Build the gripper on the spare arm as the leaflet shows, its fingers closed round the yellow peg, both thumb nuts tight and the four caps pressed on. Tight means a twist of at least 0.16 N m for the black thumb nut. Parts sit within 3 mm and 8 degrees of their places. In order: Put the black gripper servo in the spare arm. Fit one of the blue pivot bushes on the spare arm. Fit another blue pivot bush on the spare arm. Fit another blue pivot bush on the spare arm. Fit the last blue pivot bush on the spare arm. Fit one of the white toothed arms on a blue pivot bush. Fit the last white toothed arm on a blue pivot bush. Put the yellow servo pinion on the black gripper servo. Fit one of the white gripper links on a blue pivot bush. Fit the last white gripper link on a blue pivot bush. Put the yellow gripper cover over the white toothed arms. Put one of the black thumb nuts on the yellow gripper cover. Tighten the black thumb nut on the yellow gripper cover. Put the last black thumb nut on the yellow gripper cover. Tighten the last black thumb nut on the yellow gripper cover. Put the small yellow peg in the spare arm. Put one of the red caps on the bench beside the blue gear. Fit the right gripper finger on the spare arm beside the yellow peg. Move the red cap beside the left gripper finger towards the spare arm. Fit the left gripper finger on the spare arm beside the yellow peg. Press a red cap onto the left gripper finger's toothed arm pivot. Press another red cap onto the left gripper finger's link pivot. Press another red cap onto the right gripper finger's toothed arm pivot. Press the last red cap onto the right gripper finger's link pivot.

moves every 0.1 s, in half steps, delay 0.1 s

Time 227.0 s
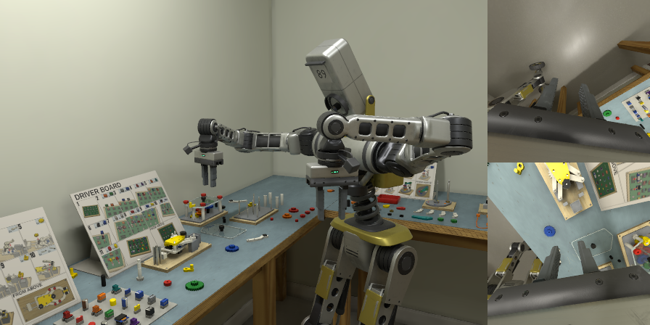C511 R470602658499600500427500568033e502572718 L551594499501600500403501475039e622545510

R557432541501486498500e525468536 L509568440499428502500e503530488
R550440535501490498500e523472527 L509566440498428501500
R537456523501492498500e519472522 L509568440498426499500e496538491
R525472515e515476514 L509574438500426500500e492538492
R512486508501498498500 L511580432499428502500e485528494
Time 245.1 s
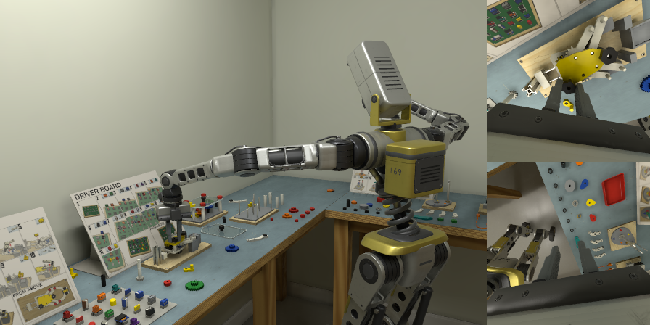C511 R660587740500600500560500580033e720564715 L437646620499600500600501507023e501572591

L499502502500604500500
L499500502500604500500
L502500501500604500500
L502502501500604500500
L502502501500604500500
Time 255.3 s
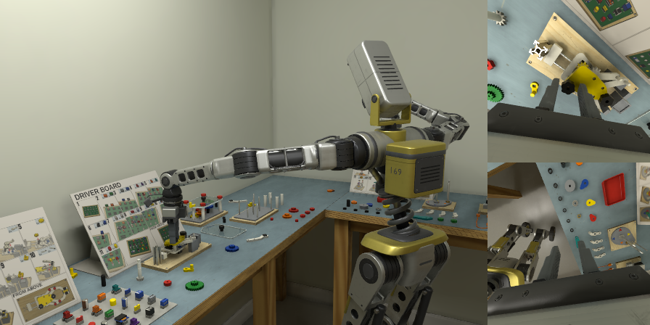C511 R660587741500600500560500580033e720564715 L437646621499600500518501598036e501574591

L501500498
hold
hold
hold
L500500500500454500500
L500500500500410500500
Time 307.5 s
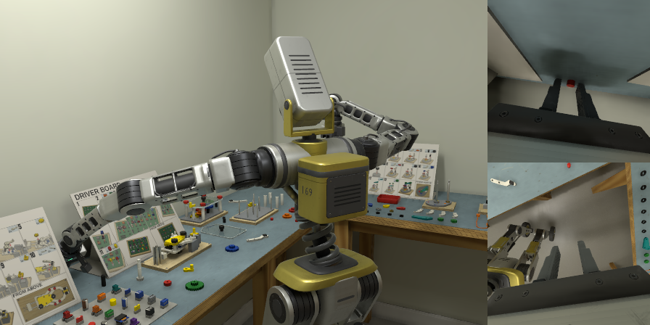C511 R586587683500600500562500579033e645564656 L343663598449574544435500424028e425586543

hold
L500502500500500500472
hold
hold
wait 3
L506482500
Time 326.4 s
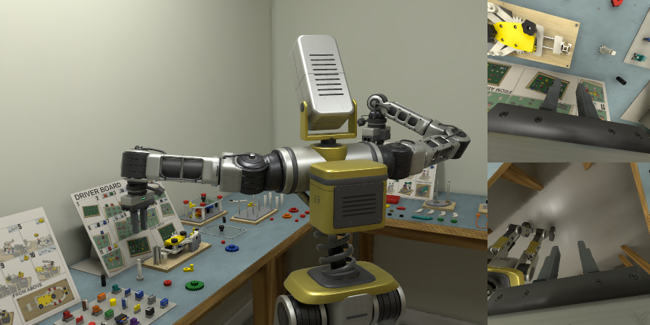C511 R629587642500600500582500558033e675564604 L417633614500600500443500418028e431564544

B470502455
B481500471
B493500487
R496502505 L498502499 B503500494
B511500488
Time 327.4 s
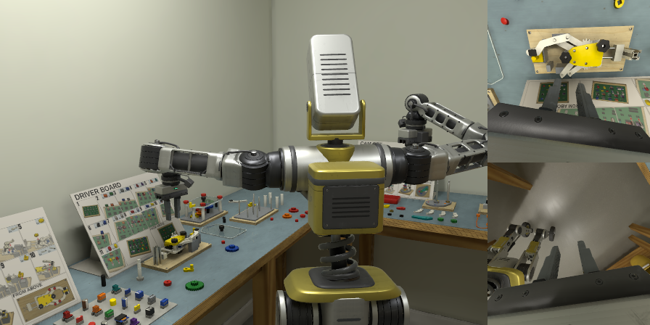C511 R651587633500600500592500538033e688564581 L438633652500600500426500432028e436564582

B547497434
B550497429
L504500501 B553496425
R501500498 B554496423
B554496423
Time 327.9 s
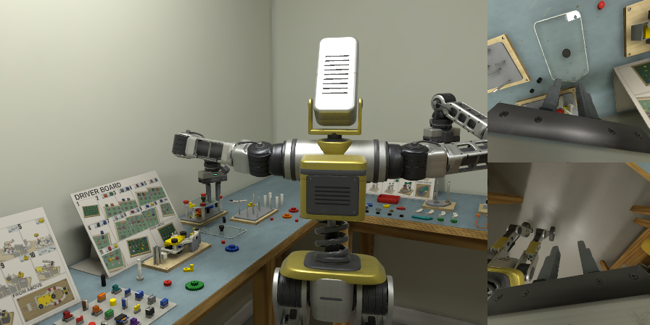C511 R675587633500600500599500511033e697564572 L476633711500600500411500455028e455564644

B553496424
B551496427
B548497431
B545498436
B540498443
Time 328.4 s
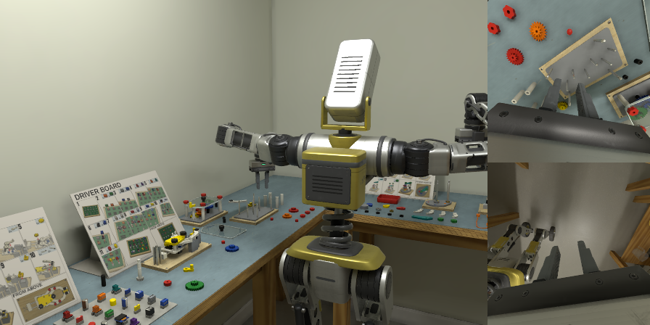C511 R701587626500600500598500481033e703564562 L534633759500600500401500484028e490564697

R500500500 L498500499 B534498451
R500500500 B528499460
L497498497 B522500470
L496500499 B514500480
B506500491
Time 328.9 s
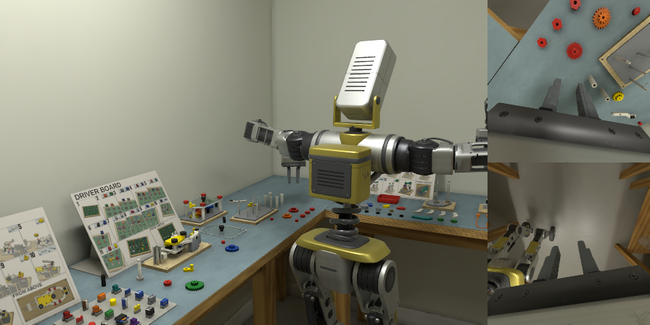C511 R711587621500600500595500470033e706564556 L560633773499600500400499496028e513564720

R498498499 L496498499 B505500503
B512500515
B524500528
L501504502 B535501541
R503502505 L499502502 B544502552
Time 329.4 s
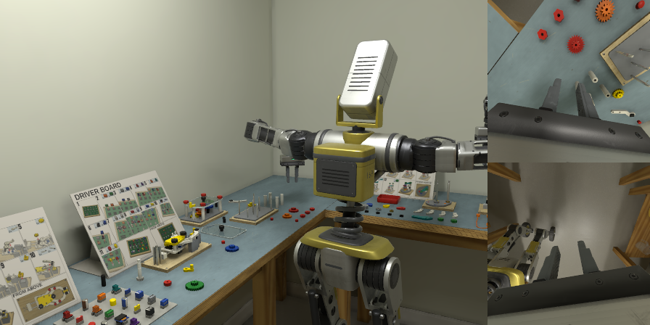C511 R716587643500600500598500479033e716564574 L551633778500600500401500486028e511564721

B551503561
R499500504 B556504567
L500502500 B559504571
L498502499 B561504573
B560504572
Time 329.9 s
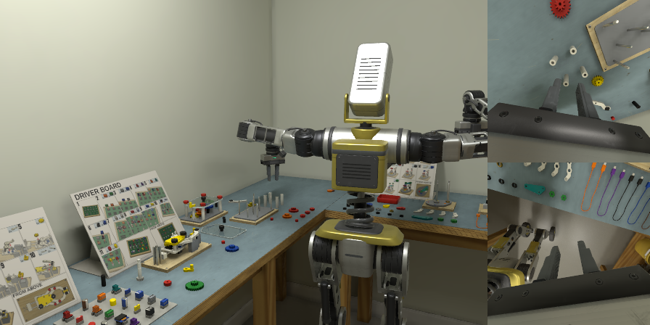C511 R721587697500600500600500503033e738564635 L528633789500600500407500463028e501564724

B556504569
B551503563
B544502554
B536502543
L502498501 B526501532
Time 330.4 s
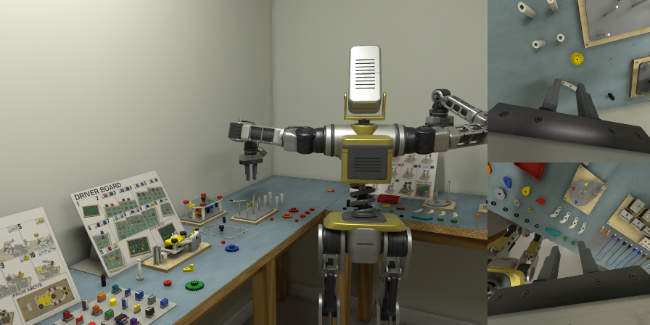C511 R713587748500600499597500526033e743564691 L504633794500600500418500443028e493564724

R499500496 B515500519
R502500494
L502498499
hold
hold
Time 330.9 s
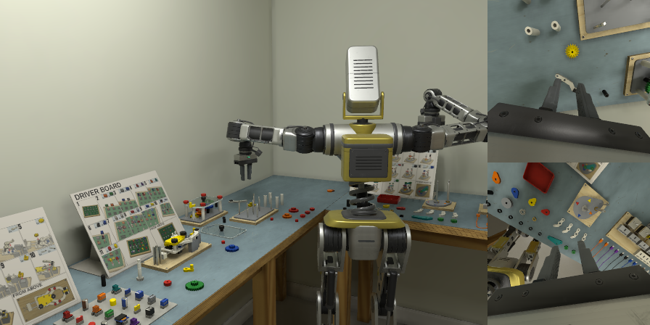C511 R711587754500600500596500529033e743564698 L501633794500600500420500440028e492564724

hold
hold
L481508507507494506500
L462518516515488513500
L441528525528480525500
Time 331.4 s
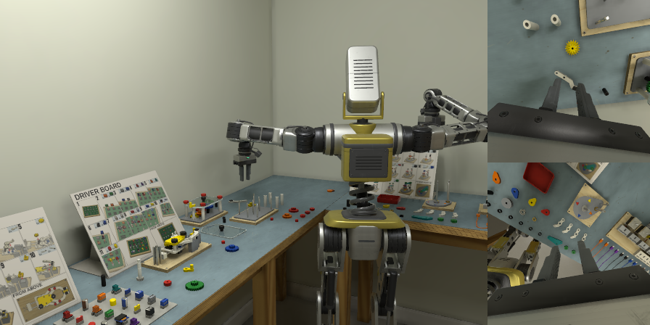C511 R711587754500600500596500529033e743564699 L497635796495600505423499436028e492565723

L427536531538472536500
L424540533540468542500
Re500498500 L431540531539468544500e501524504
L446542522532472540500e505524518
L461544514526476534500
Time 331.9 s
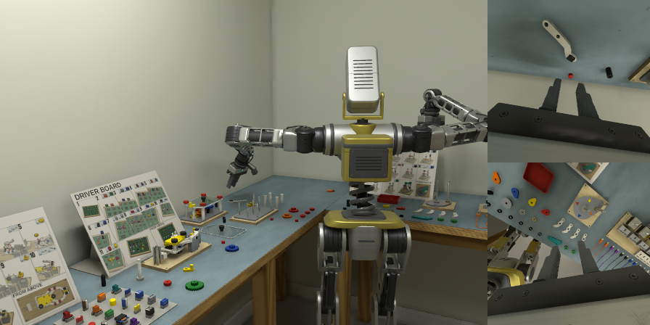C511 R711587754500600500596500529033e743564699 L477647804451582531446499416028e491570723

L477536508518484524500
L491526504510492515500
L498514501504496507500
hold
hold
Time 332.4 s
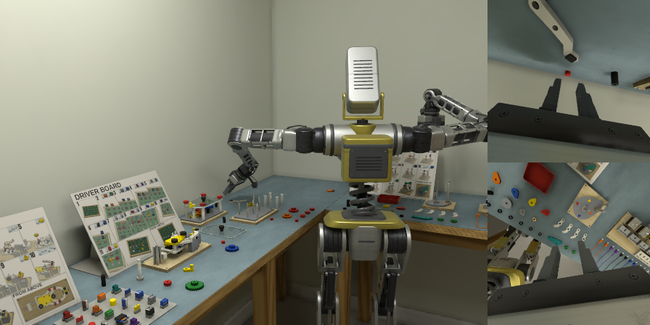C511 R711587754500600500596500529033e743564699 L475652805442574533451500413028e494572728

hold
L485504508
L470508519
L458514525
L455518527
L467518520
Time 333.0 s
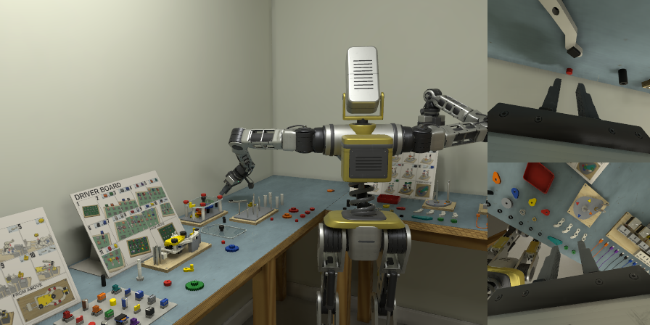C511 R711587754500600500596500529033e743564699 L468654809442574533451500413028e496574732

L484516512
L495510505
hold
hold
hold
L498504499
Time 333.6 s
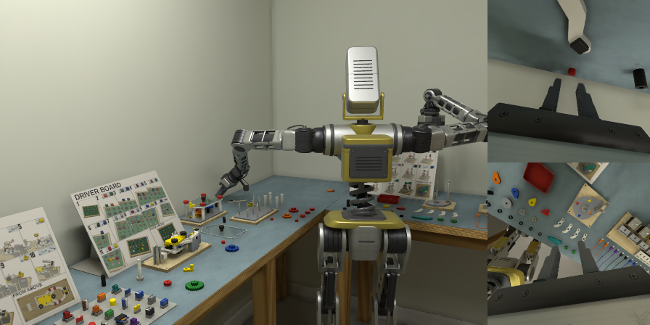C511 R711587754500600500596500529033e743564699 L464657811442574533451500413028e498575734

L498506499
L500510500
L501510498
L501512498
L500512500
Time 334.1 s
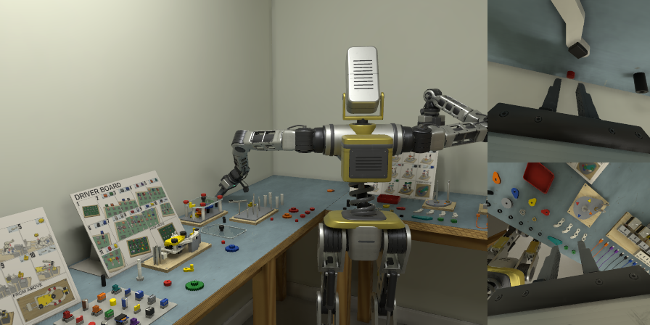C511 R711587754500600500596500529033e743564699 L464660811442574533451500413028e498577735

L502512501
L502510501
L499508502
hold
L500502500
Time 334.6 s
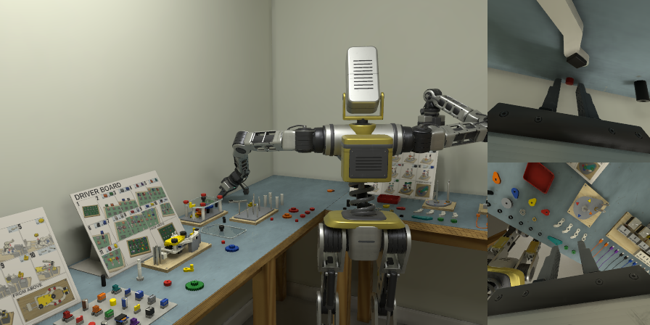C511 R711587754500600500596500529033e743564699 L464662811442574533451500413028e499578736

hold
hold
L500500500500500500472
hold
hold
hold
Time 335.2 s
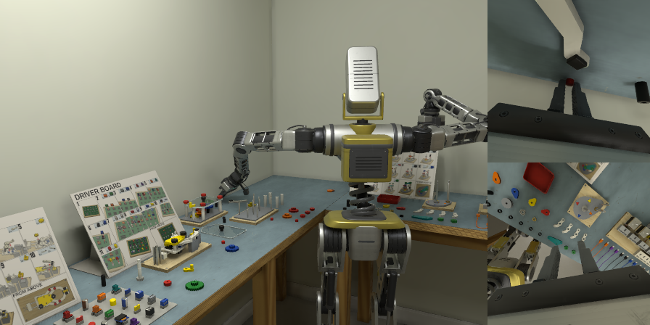C511 R711587754500600500596500529033e743564699 L464663811442574533451500413013e499578736

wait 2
L501484498
L502464494500498500500
L504440485500488500500
L508428471500474500500
L523444448500456500500
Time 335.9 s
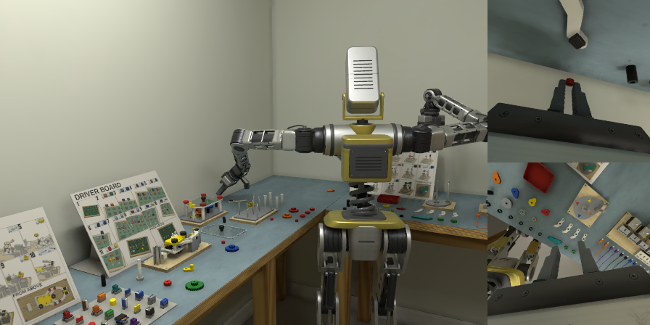C511 R711587754500600500596500529033e743564699 L465651808439574527460500408013e495573731

L539468428499440502500
L543490421498434501500
L544506423498434499500
L544520425498434499500
L540530432500438500500
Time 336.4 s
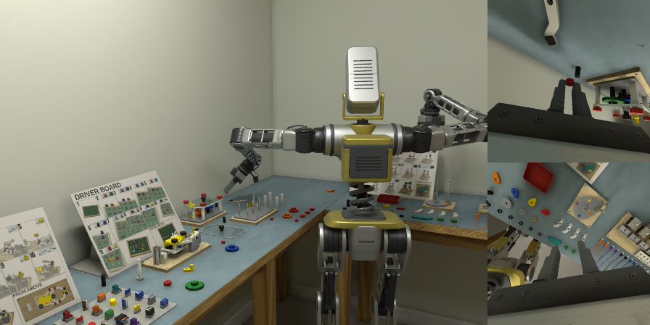C511 R711587754500600500596500529033e743564699 L477648788434574488518500402013e497573733

L528546452500448500500
L516554473498458499500e528522535
L507546490498472499500e528518535
L503532497500484500500
hold
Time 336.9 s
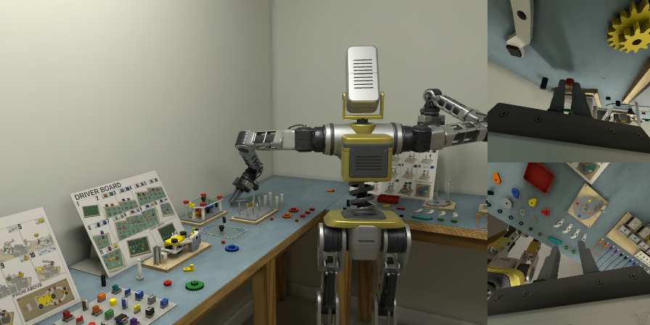C511 R711587754500600500596500529033e743564698 L481660780442574466550500414013e503578740

L500504500
hold
L500500500500500500500
L500500500
L500504500
L500508500
L500508500
